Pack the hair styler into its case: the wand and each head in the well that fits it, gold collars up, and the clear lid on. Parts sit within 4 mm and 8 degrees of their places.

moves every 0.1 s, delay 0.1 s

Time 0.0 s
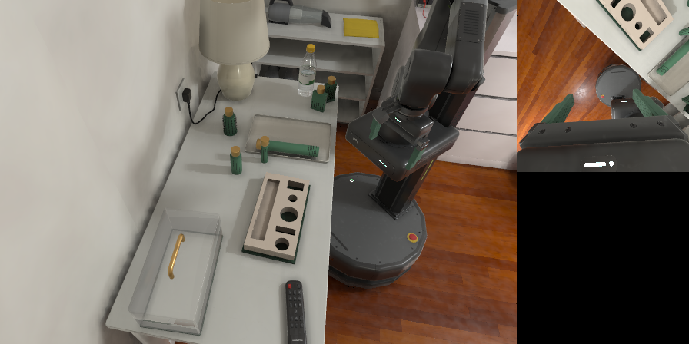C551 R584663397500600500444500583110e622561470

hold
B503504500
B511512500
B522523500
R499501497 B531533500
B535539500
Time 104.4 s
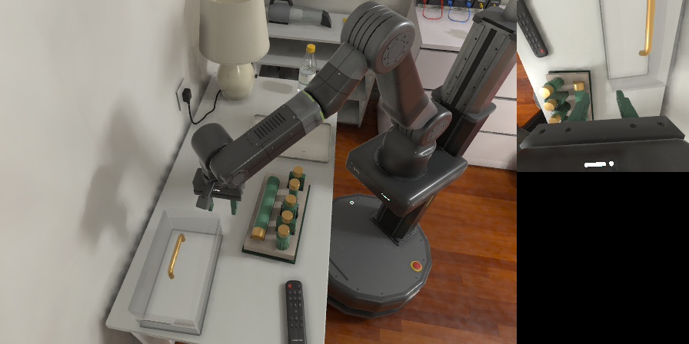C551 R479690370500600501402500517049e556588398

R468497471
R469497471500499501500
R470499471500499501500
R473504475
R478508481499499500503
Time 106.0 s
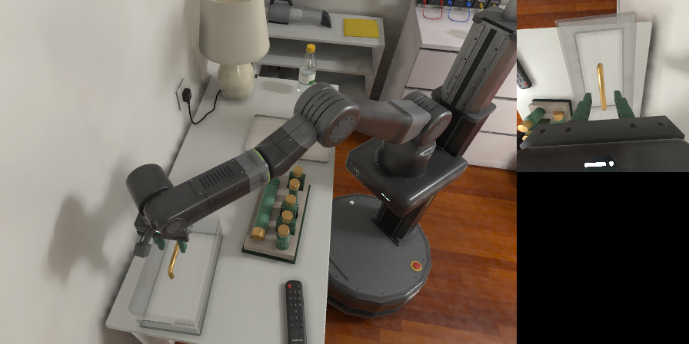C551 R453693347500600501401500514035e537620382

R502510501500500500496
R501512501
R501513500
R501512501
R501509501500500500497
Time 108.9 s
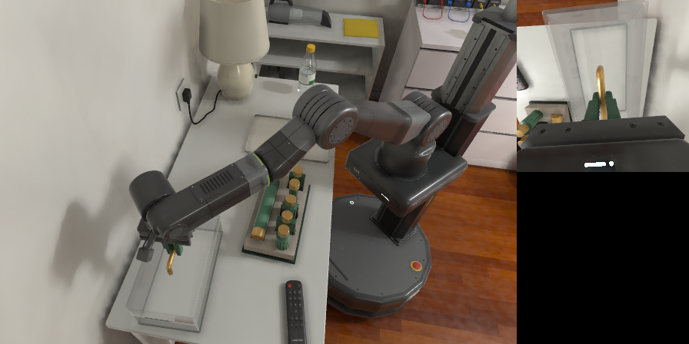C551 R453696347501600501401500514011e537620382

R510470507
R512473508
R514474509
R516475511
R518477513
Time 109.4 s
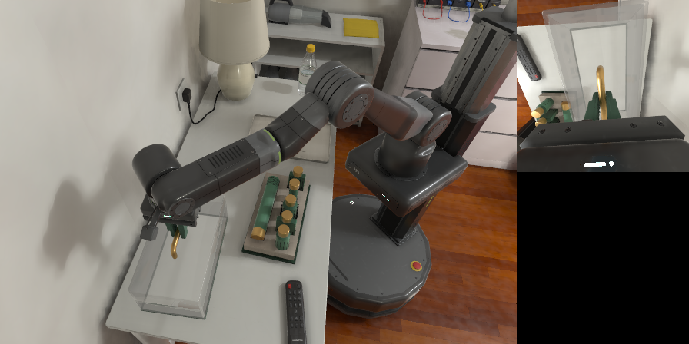C551 R458682351500600501401500514011e543608386

R519479514500501501500
R520481514
R520482514500501500500
R521484515
R521486516500501500500
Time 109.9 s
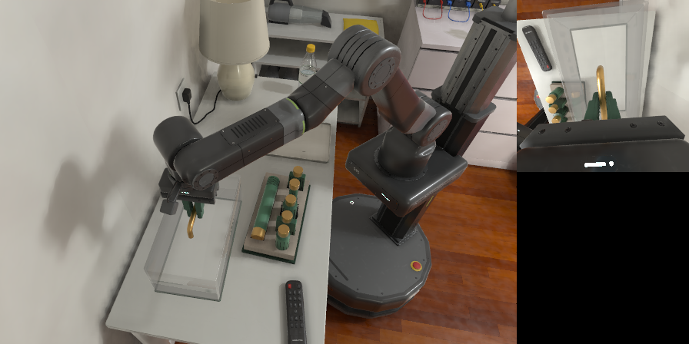C551 R468672358499600501401499515011e552594393

R522489517500501500500
R523492518500502499500
R524494518
R524496517500501500500
R524497517500501500500
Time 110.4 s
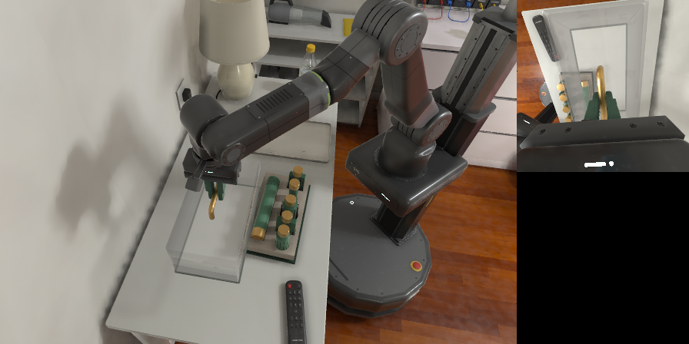C551 R480667367500600501402500518011e563583401

R524498518500501500500
R524498518500501500500
R524498518500501500500
R524497517500502500500
R524497517
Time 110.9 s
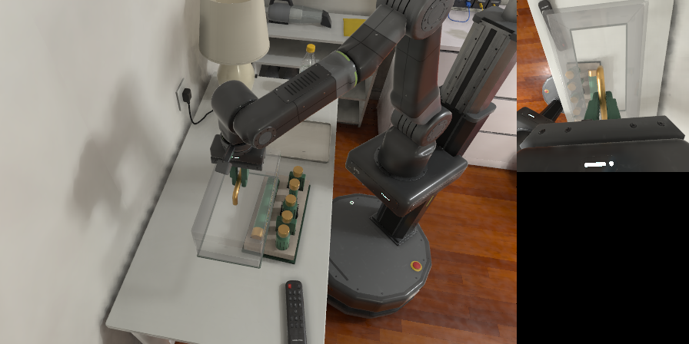C551 R493667377500600500402500520011e574574408

R524497517
R524497518501501499500
R524497518
R524498518500502500500
R524498518
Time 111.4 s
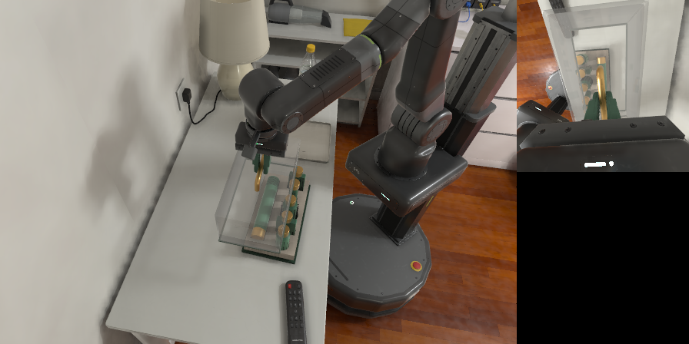C551 R506667386500600501402500522011e584568415

R524498517500501500500
R520500514
R516503511
R511505508
R507505505
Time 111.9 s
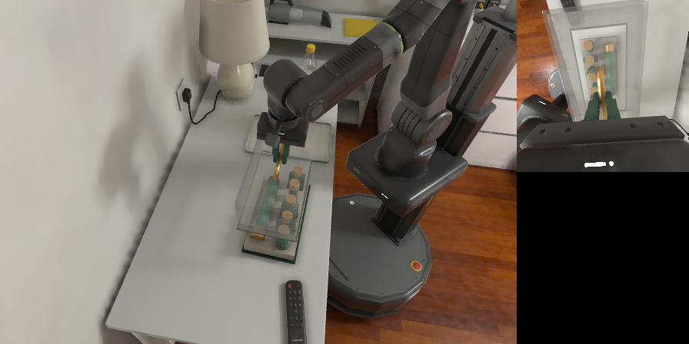C551 R517668394500600500403500524011e594565421

R504502503
hold
hold
hold
R501501500500501500500
R501504500
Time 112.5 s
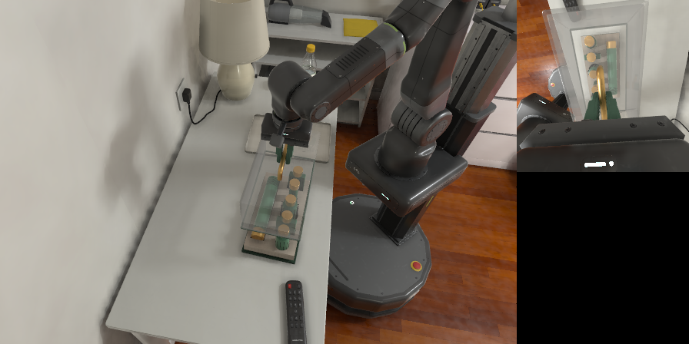C551 R519670396500600501403500524011e594565422

R501507500
R501509500
R500511500
R501512500
R501513500
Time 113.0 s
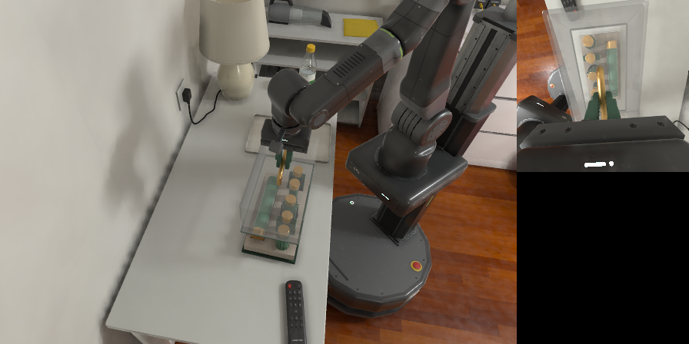C551 R519675395500600500403500525011e592565420

R501513500
R501513501
R501513501
R501513500
R501512500
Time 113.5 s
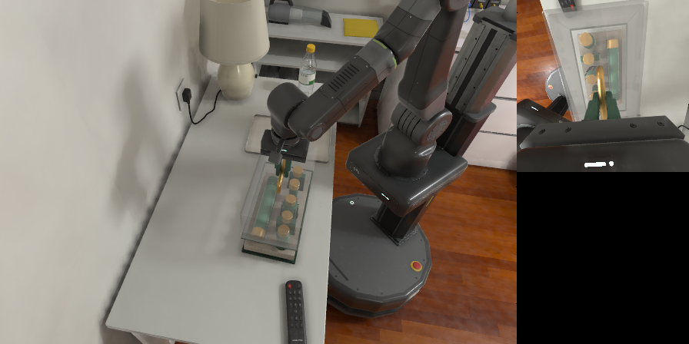C551 R519684395500600501403500525011e587567417

R501511501
R501509501
R501505500
R501503500
hold
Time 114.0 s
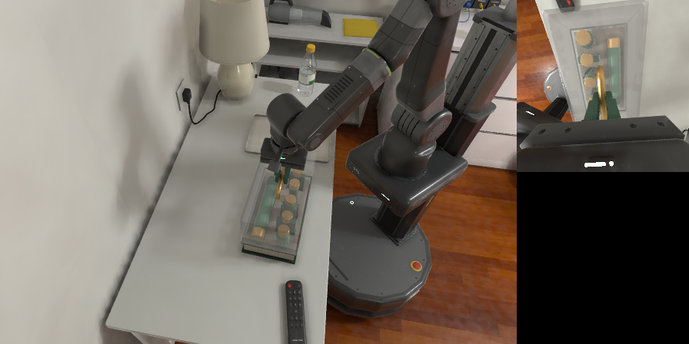C551 R519690395500600501403500525011e584569415

hold
hold
R500499500
R501501501
R501502502
R501502501
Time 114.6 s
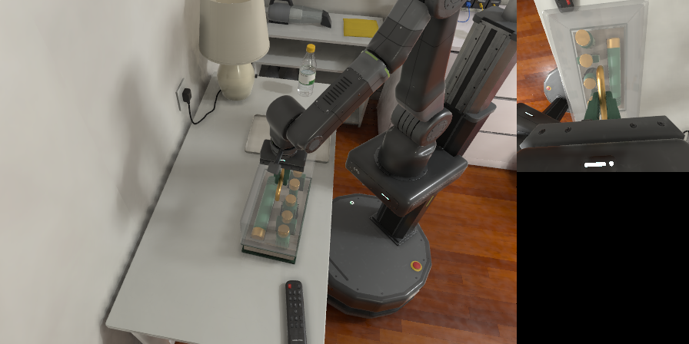C551 R519692395500600501403500525011e583569415

R501503500
R501503501
R501503501
R501502501
R502502500
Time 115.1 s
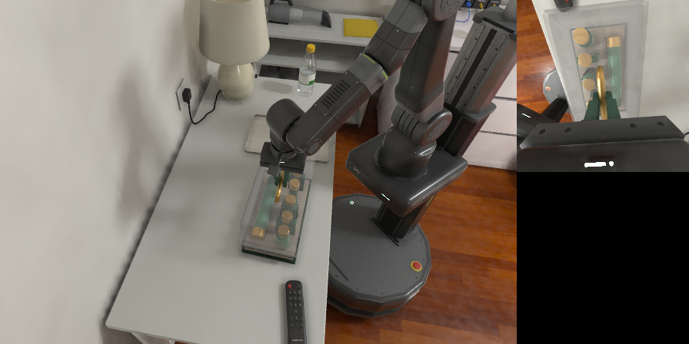C551 R519694396500600501403500525011e581570414

R502503500
R501503500
R501503500
R501502501
R501502501
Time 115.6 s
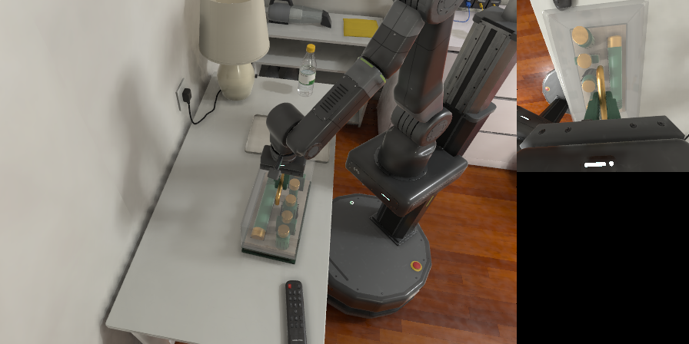C551 R519697395500600501403500525011e580571413

R501503501
R501503500
R501502500
R501502500
R501503501
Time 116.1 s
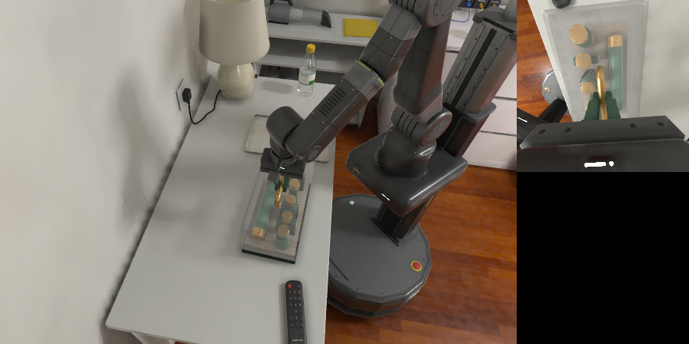C551 R519699396500600501403500525011e578571412

R501498500
hold
hold
R501498501
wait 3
R501499500
R501500500
R501501501
R501502501
R501503501
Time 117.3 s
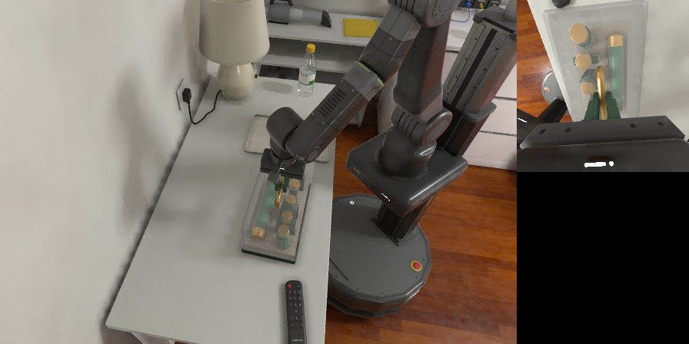C551 R519700396500600501403500525011e578572412

R501504501
R501505501
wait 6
R501504500
R501503500
R501501501
R501502501500500500527
hold
hold
hold
hold
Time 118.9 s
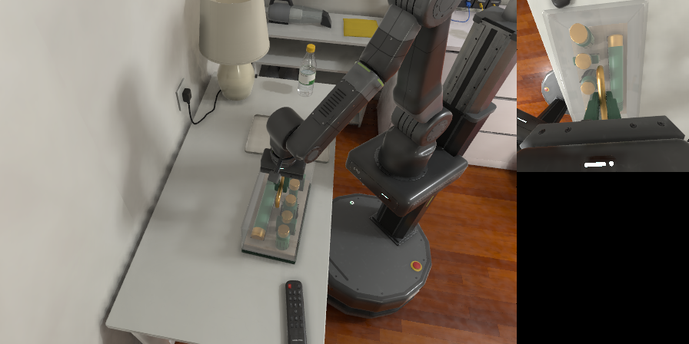C551 R519700396500600501403500524022e578572412

R500499500
hold
hold
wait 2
R501494501500500500504
R501488501500500500511
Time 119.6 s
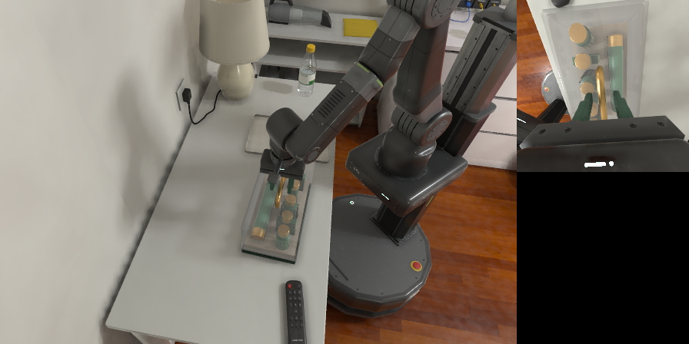C551 R519700396500600501403500524038e577572411

R501481501
R501476500500500500520
R502472500
R503470500500501500515
R507470499
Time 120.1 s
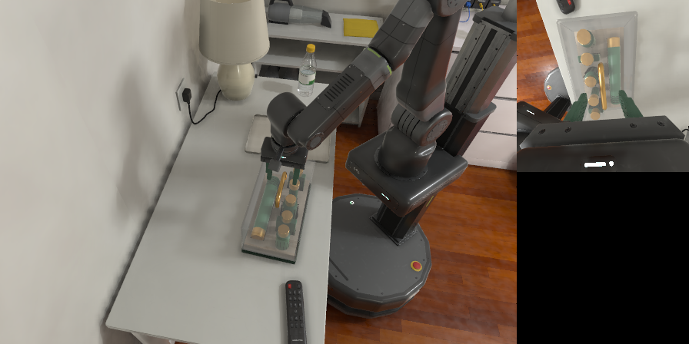C551 R519688396500600501403500525067e584568416

R513472499500502500509
R519476497500503500500
R524480495500504500508
R527484495500505500500
R528486495500505500509
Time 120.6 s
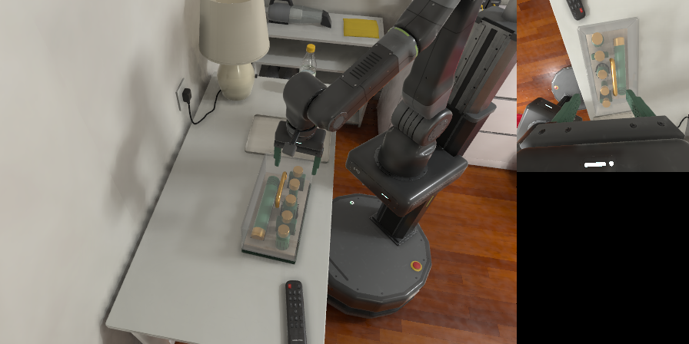C551 R528674394500600501405499530085e597564422

R529487495500505500500
R528487495500505499508
R528487496500505499500
R527488495500505500505
R526489496500504500500
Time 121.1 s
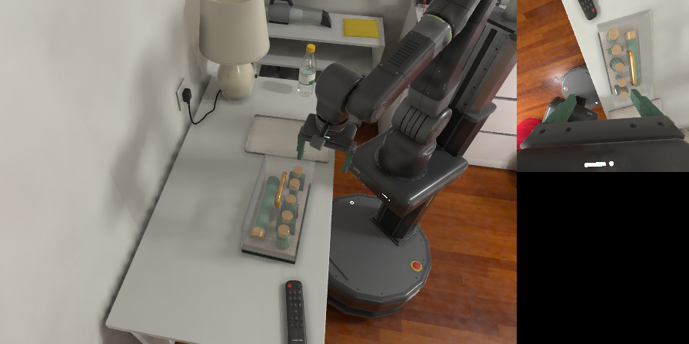C551 R544667391500600501408499539107e611562430

R521491497499503499503
R516494497499502499500
R511496498500502500500
R505498499
R501499500
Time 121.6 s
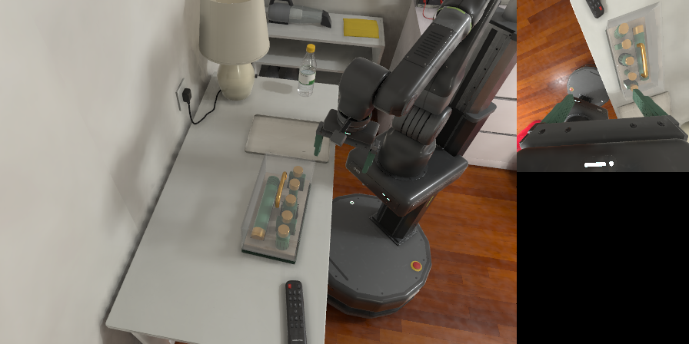C551 R553664390500600501410499544110e619561437

hold
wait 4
R499500500
hold
hold
hold
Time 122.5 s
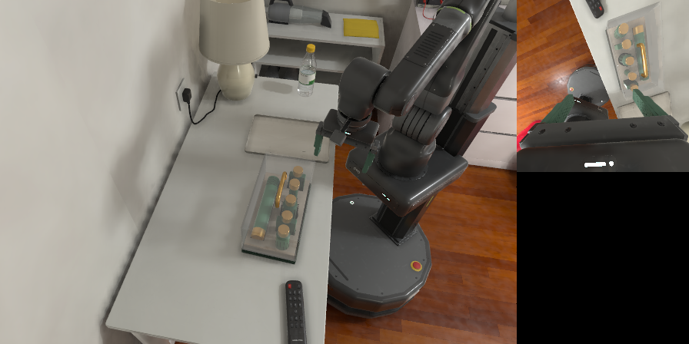C551 R553664389500600501410500544110e619561437

hold
hold
hold
hold
hold
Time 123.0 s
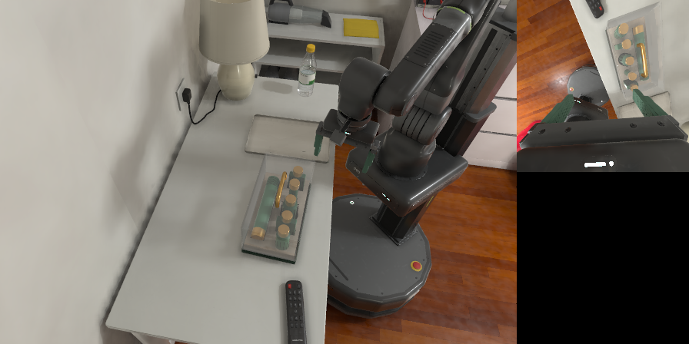C551 R553664390500600501410500544110e619561437

hold
hold
hold
hold
hold
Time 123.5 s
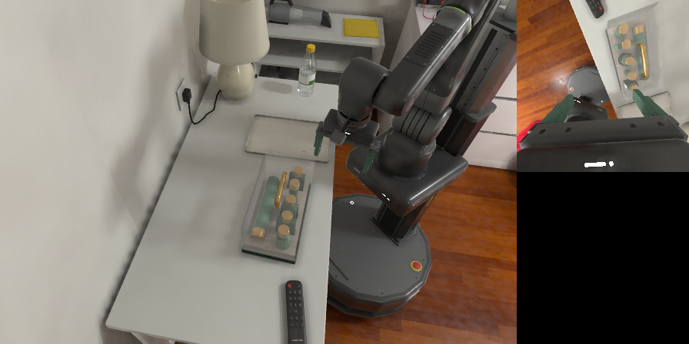C551 R553664390500600501410500544110e619561437

done
